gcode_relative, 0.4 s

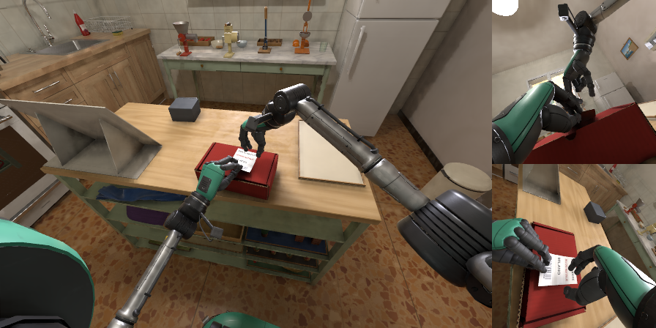R 546 149 955, -1 0 -100, 50 86 -1, 30, tips 15 24 125, 24 69 126, 6 70 125, -10 40 66, -22 39 60. L 491 185 918, 87 -34 -36, -37 1 -93, 0, tips 15 -42 124, 24 -52 125, 6 -54 125, -10 -42 56, -22 -42 51. Base. Head 18 40. Camera 119 26 1338, 67 23 -71, 30 -95 -3

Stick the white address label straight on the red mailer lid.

T1 G91 G1 X5.4 Y33.3 Z-30.8 A0.0 B0.0 C0.0 S30.2
T2 G91 G1 X0.0 Y0.0 Z0.0 A0.0 B0.0 C0.0 S0.2
